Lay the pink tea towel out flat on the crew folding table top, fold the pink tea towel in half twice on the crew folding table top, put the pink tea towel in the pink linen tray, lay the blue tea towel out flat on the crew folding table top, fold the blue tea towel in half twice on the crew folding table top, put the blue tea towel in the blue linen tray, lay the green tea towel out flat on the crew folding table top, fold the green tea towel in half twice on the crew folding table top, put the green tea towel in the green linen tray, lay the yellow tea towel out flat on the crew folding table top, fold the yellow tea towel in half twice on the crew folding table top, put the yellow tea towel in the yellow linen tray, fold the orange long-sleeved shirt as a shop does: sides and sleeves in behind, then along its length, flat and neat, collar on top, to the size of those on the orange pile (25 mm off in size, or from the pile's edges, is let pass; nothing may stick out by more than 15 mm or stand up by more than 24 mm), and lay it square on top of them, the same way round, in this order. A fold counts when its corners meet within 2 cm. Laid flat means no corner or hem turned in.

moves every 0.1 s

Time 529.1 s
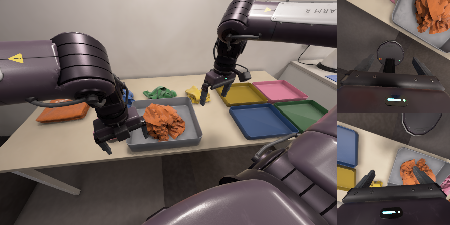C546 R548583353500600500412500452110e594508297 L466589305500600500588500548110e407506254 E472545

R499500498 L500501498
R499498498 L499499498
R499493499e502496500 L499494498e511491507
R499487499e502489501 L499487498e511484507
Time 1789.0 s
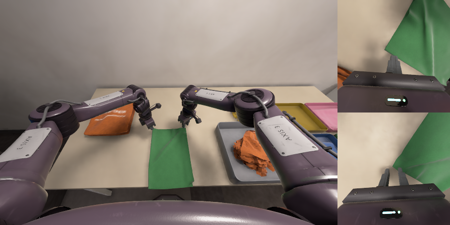C550 R528670366500600500424500435024e563564310 L473663355513599500548494413000e417571303 E500550

R502491489500495500500 L499498473501507501500
R502488485500493500486 L500496464501510501500
R502487484500491500500e514483500 L500496457501511501500
R502487483500490500493 L499496455501512501500
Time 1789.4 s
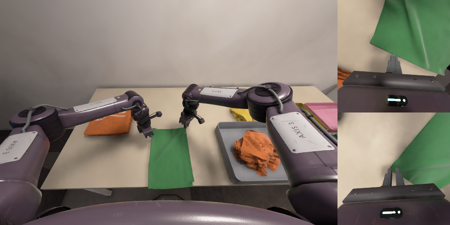C550 R529664360500600500432500426004e569558310 L473661339512599500535496406000e408571299 E500550

R503487482500491500500 L498496454501512501500
R503487481500491500495 L499496454501512501500
R503489480500489500500 L500500455501511501500e488497492
R503492479500487500500 L501505458501509501500
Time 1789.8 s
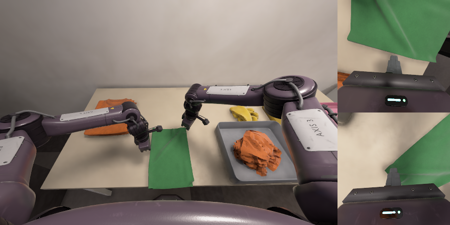C550 R530659352500600501445501416000e577553309 L473660320510599500518498402000e401571294 E500550

R502495476500486500500 L502508460501507500500
R501497474500485500500 L503510460500506500500
R500498473500484500500 L503511461500506500500
R500498472499484500500 L504512461500506500500
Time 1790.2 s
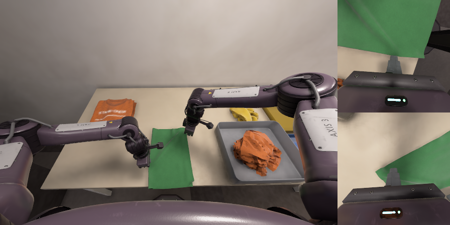C550 R530658341500600501466501406000e583549307 L474664303510599500509499400000e398574291 E500550

R500497472499484500500e507489497 L504512461501505500500
R501497473500484500500 L503512463501505500500
R500498476500486500500 L502512467500505500500
R500499480500490500500 L502513473500503500500e501505498
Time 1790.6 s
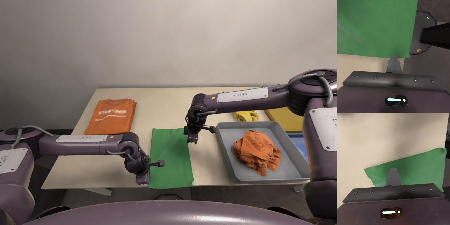C550 R530656331500600501487500401000e587546306 L475669288510599500502500400000e397579288 E500550

R500500488500494500500 L502514484500502500500
R501501495500497500500 L501516494
L500516500
R500501499 L500514504
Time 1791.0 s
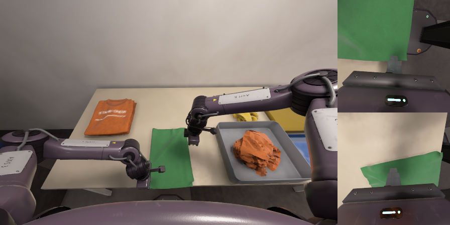C550 R531656329500600500492500400000e588546305 L476675286510599500500500400000e398582287 E500550

L500509508
L500506512
R500501497500499500500 L500503516
R500501495500498500500 L499501519
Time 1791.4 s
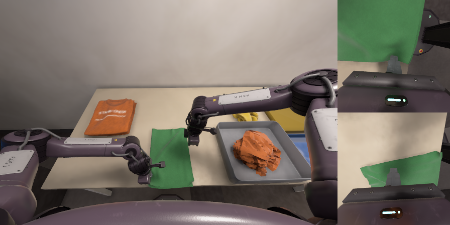C550 R530656328500600500492500400000e588546305 L476677291510599500500500400000e399582288 E500550

R500501490500495500500 L499500522
R500501485500492500500 L499500525
R501502482500489500500 L500500527
R501502480500488500500 L500500528
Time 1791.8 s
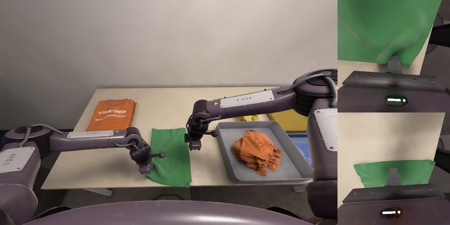C550 R531657322500600500506500400000e589546305 L475677304510599500500500400000e400581290 E500550

R500502479500488500500 L499501528
R499502479500488500500 L498501528e506493509
R499502479500488500500e505505498 L498500529e507492510
R500502479500488500500e507506497 L498500529
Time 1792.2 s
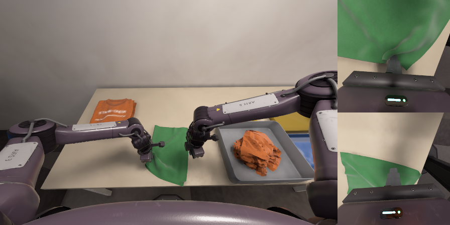C550 R530657313500600500524500403000e591546304 L474677317510599500500499400000e403578293 E500550

R500502479500488500500 L499500529
R500502479500488500500 L501501529
R499504480500488500500 L500502529
R498506482500489500500 L500501529
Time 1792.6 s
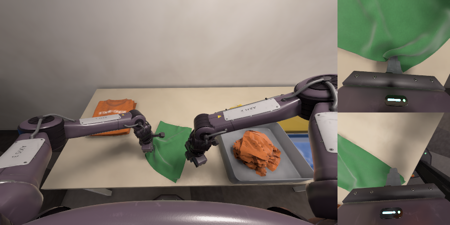C550 R530659305500600500539500408000e591548304 L474678328510599499500499400000e408578297 E500550

R497507483500490500500 L500501529
R496507483500490500500 L500501529
R496506484500490500500 L499500528
R497506484500490500500 L500500528501500500500
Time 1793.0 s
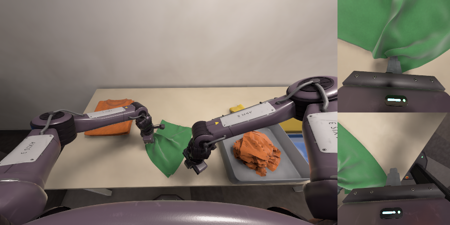C550 R529661298500600500553500415000e589550305 L474678341510599499500499400000e414577300 E500550

R497506484501490500500 L501500528
R497506484500490500500e491500505 L501500528
R497506484500490500500e491500504 L501499527e522495510
R497505485500491500500e497505501 L500497525
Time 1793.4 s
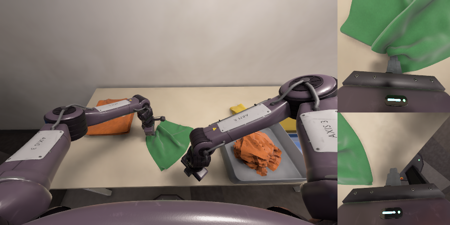C550 R527663291500600500567500426000e586551306 L475676355510599500500500400000e423576304 E500550

R498504489500493500500e503509499 L500490520
R499504493500496500500e504509498 L500487510
Re503503498 L500481507
R500501498 L499481503
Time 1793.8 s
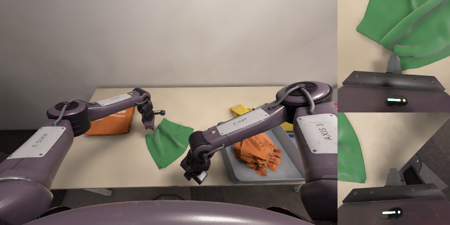C550 R527664289500600501571500429000e586555306 L475670360510599500500500400000e426573306 E500550

L499485501
L500492500
L501496499
L500499499
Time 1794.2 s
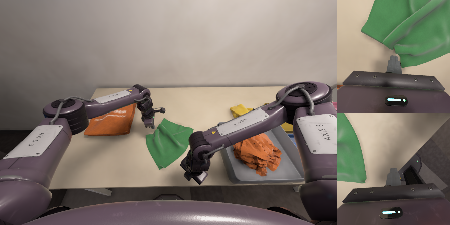C550 R527664289500600500571500429000e587555306 L475666361510599500500500400000e425570307 E500550

hold
hold
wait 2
R499501499
hold
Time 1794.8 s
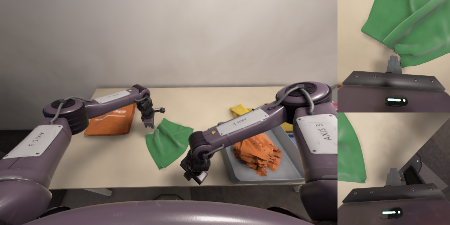C550 R526664289500600500571501429000e586555306 L474666361510599500500500400000e425570307 E500550

hold
hold
R498501500500501500500 L500500498500502500500
R496502502500503500500 L499500497500505500500
R492502504500506500500 L498500496501509501500
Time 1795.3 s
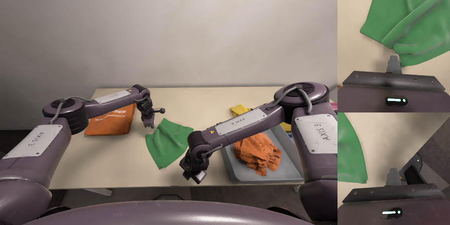C550 R525664289500600500568500427000e585555306 L474666360510599500495500400000e425570307 E500550

R488501506500509500500 L497501495501513501500
R486501506500510500500 L497501494501515501500
R485501507500511500500 L497500494501517501500
R484502507500511500500 L496500494501517501500
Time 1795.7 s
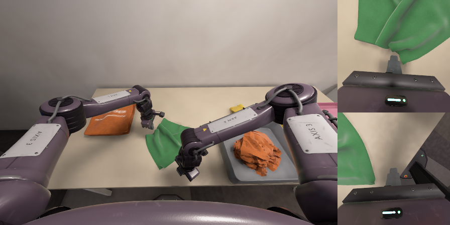C550 R519664293500600500556500417000e581557308 L473666358508600499471501404000e424569307 E500550

R484502507500511500500 L496501493501517501500
R485502507500511500500 L497501494501517501500
R485502508501512500500 L498501495501517501500
R485502508501511500500 L498500495501517501500
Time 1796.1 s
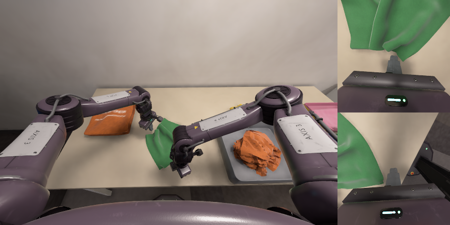C550 R512665296500600501541500409000e576560309 L472667356507600499448502415000e423567307 E500550

R485502508500511500500 L497501494501517501500
R485501507500511500500 L496501494501517501500
R485501507500511500500 L496500494501517501500
R486502507500511500500 L497500494501517501500e502491503
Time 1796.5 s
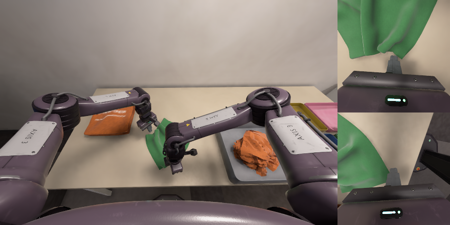C550 R506665300500600500527500404000e570562310 L470667354505600498429502429000e422565307 E500550

R485502507500511500500 L497501494501517501500
R485502508500512500500 L498500494501517501500
R484503508500512500500e486501502 L497500494501516502500
R484502508501511500500 L497500494501517502500
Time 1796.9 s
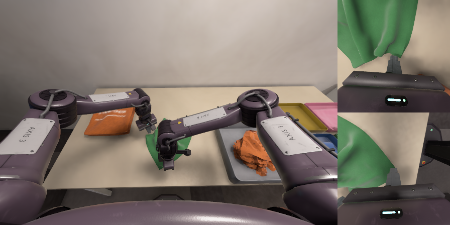C550 R499666304500600500507500400000e564564310 L469666352502600499412501452000e421562307 E500550

R485501508501511500500 L497501493501517501500
R485501508500511501500 L498501494501517501500
R486503508500510501500 L498502494500516501500
R489507506500508500500 L499506495500513501500
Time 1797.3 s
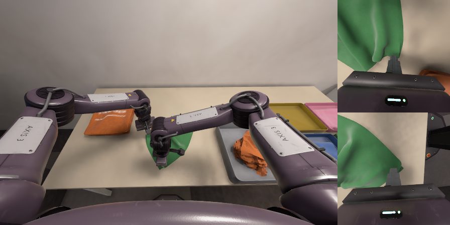C550 R492666308500600500491500400000e559566310 L468667350501600499403500476000e420560307 E500550

R492511504500506500500 L498511496501509501500
R496516502501504500500 L499516497501505500500
R499519500 L500519497
R500518499 L500518498
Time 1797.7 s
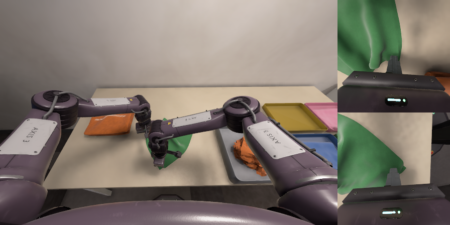C550 R490673309500600501486501401000e556570309 L467674349500600500402500482000e422563307 E500550

R501515500 L500514499
R501512499 L501511499
R500508499 L501508499
R500505499 L501506499
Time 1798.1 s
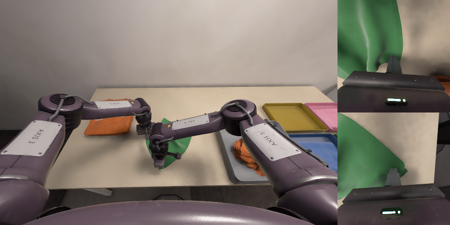C550 R490677309500600501486501401000e555573308 L467678349500600500402500482000e423566307 E500550

R500504499 L500504498
hold
L500505499
hold
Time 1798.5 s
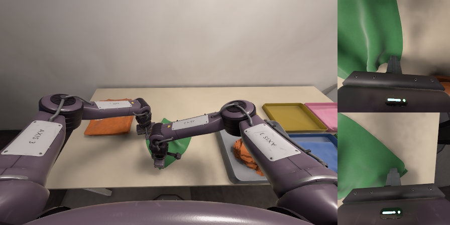C550 R490678309500600501486501401000e555573309 L467678349500600500402500482000e423566308 E500550

hold
R501502499 L500505498
R502502498499499500500 L500505496500499500500
R504502496499498500500 L500505493500497500500
R508502492500496500500 L500505487499493500500
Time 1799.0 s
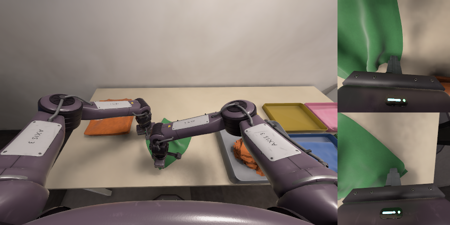C550 R491678308500600500488500401000e555573309 L467678349500600501402500480000e423566307 E500550

R512502489500493500500 L499505480499489500500
R514502488500491500500e509493502 L499505477500487500500
R515502488500491500500 L499505475499486500500
R515502488500491500500 L500505475499486500500e491502496
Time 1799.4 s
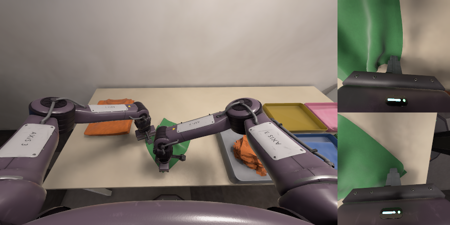C550 R496678304500600500500500400000e559572309 L467678341501600501407501463000e417567305 E500550

R515502489500492500500 L501505475499486500500
R515502490500492499500 L501506475499487500500
R515502490500491499500 L501506475499487500500
R515502490500491500500 L502505476499487501500
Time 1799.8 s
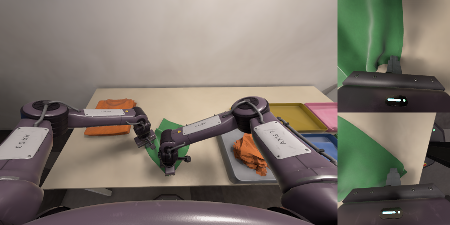C550 R501678300500600501512501401000e563570309 L468678332501600501417501445000e413569303 E500550

R515502491500492500500 L503505476499487501500
R516503491500492500500 L504505476499487500500
R517503492500492499500 L504505476499487500500
R516503492500492499500 L503505477499488500500
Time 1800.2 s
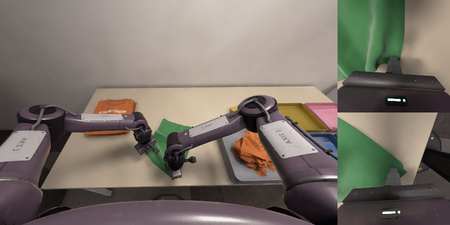C550 R507678297500600501524501403000e568569309 L470678323500600501429501430000e410571301 E500550

R513503492500493500500 L503505479499489500500
R510503494500495500500 L503505484499492500500
R507503496 L502505489499496500500
hold
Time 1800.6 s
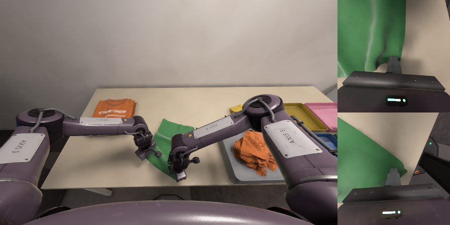C550 R511678295500600501531501405000e571568309 L471678318500600501437501422000e409573300 E500550

L500505496499499500500
hold
hold
R504503498500498500500 L500505494500498500500
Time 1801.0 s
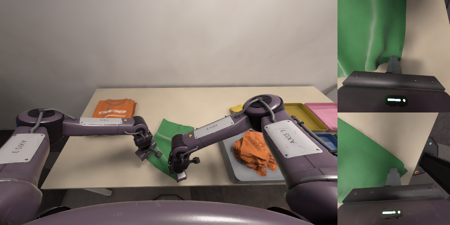C550 R511678295500600501531501405000e571568309 L471678318500600500438501422000e409573300 E500550

R506503497500497500500e501495501 L501505491500496500500
R509503495500496499500 L504505485499493501500e502502500
R513503493500494499500 L506505480499490501500e503503500
R516503492500492500500 L508506477499489500500
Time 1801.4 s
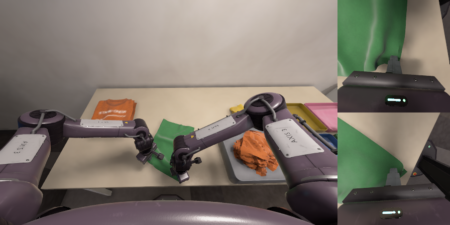C550 R513678293500600501536501407000e572566309 L472678314500600501444500417000e410574299 E500550

R517503492499492500500 L509506475499488500500
R517503493500492500500e516500496 L509506476500487500500
R517502493500492499500e520504493 L510505478499487500500
R517503494500492499500e519502493 L510505478499488500500
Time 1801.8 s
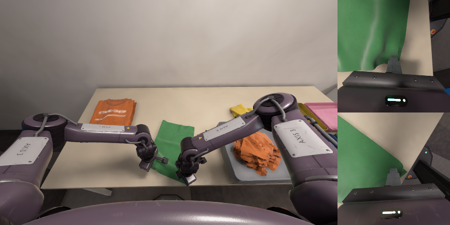C550 R521678290500600501549501413000e579566307 L476678304500600501463501407000e410577298 E500550

R517504495500492500500e519501493 L511504479500488500500
R517503495500492500500e521503491 L511504477499488500500
R517503495500492499500e520502491 L512504478499487500500
R517503496500492499500e519501491 L513504479499487500500
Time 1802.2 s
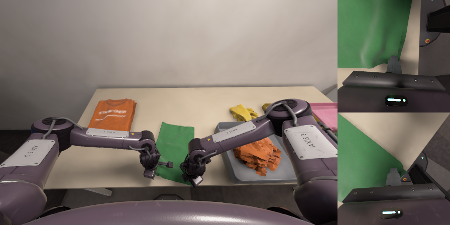C550 R526679289500600501557501418000e587568304 L480678297500600501478500403000e413581298 E500550

R517503496500493500500e521503489 L513504480500488500500
R516503496500493500500e520502489 L512504481500489500500
R514502496500493500500e516501490 L511505482499490500500
R510503497500495500500e512501492 L508505487499492500500
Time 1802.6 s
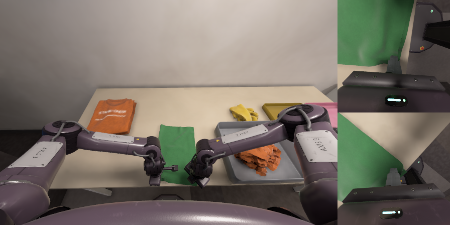C550 R533678288499600501567501426000e595569300 L486678289500600501497501400000e417585298 E500550

R507503498e509502493 L505505490500495500500
R504503499500499499500e505501496 L502505494500498500500
R502503499
hold
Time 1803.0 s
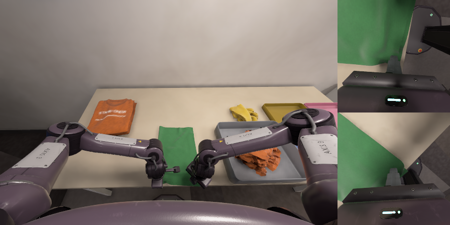C550 R534679287500600500569500428000e597570298 L488678287500600501501501400000e418587298 E500550

hold
R501501499
R501500499
R500499499
R500496499
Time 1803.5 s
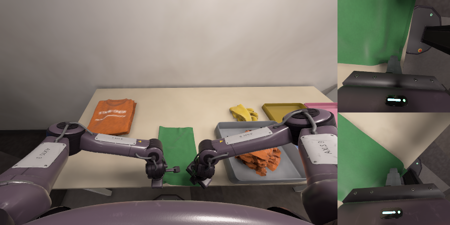C550 R534678287500600500569500427000e597570297 L487678287500600501501501400000e418587298 E500550

R501496498
R502497497
R504500495
R505502494
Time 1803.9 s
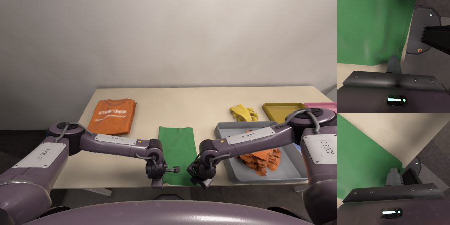C550 R535676286500600500569500427000e599569297 L488678287500600501501501400000e418587298 E500550

R505502494
R505502495
R505502495
R505502495
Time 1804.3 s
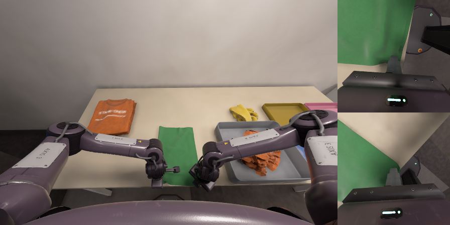C550 R538677284500600500569500427000e601569295 L487678287500600501501501400000e418587298 E500550

R504502495
R503502495
R504502496
R504502497e507501494
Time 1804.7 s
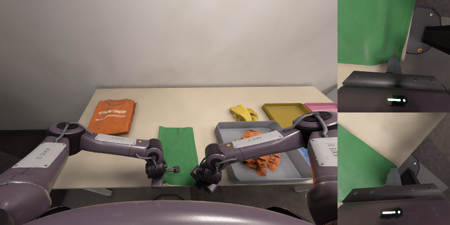C550 R540678282500600500569500427000e603569294 L487678287500600501501501400000e418587298 E500550

R503503497e508504492
R502503497e506504493
R501503498e504502496
R501504498
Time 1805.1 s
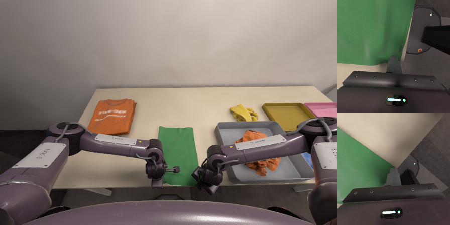C550 R541678281500600500569500427000e605571291 L487678287500600501501501400000e418587298 E500550

hold
R501502499
hold
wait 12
R501500499 L500503498
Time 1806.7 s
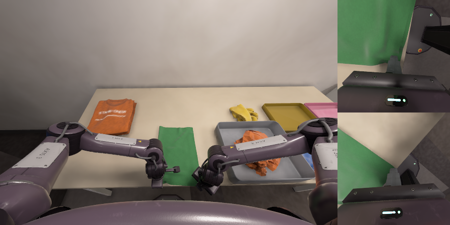C550 R541678281500600501569501427000e605571291 L488678287500600501501501400000e418587298 E500550

R500498499 L500501497
R499492500 L500495497
R498487500 L499488498e501487508
R498485500 L499485499e503479513
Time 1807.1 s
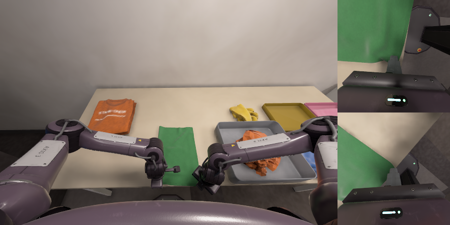C550 R541674281500600500569500427000e606569291 L487674287500600500501500400000e418584299 E500550

R498484501 L500484499e505477513
R498484501 L500485499e505477512
R498486500 L500486499e505477511
R499491501 L499491499e504482509
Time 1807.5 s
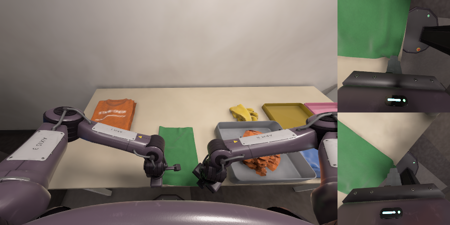C550 R540667282500600501569500427000e606566291 L488668287500600500501500400000e421576304 E500550

R499495500 L499495499e503487506
Le502492503
L500500500
hold
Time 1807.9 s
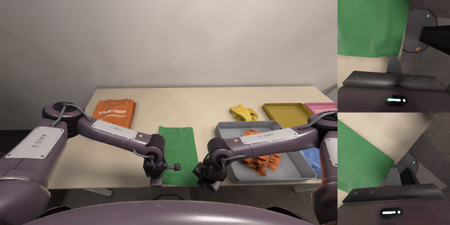C550 R540666282500600500569500427000e606565291 L488667287500600500501500400000e422572305 E500550

hold
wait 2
R498503501 L500503500
R496506503 L500505500
R493510506 L501510501
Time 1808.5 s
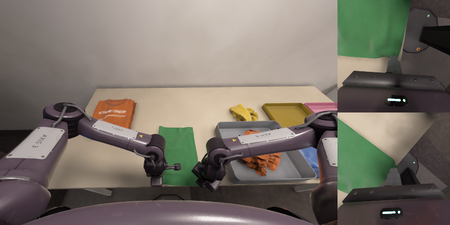C550 R539667283500600500569500427000e606566292 L488668287500600500501500400000e422573305 E500550

R491514509 L502514502
R490516511 L503515503
R489517510 L503516502
R491515508 L503515501
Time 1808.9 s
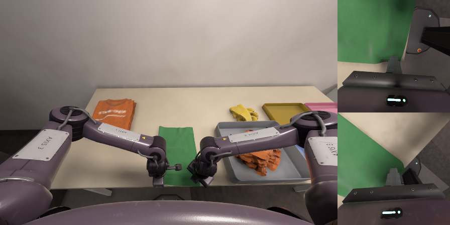C550 R535674288500600500569500427000e601570295 L489674288500600500501500400000e424576305 E500550

R494512504 L501513501
R496510502 L500510500
R498509500 L499509499
R500507499 L500506499
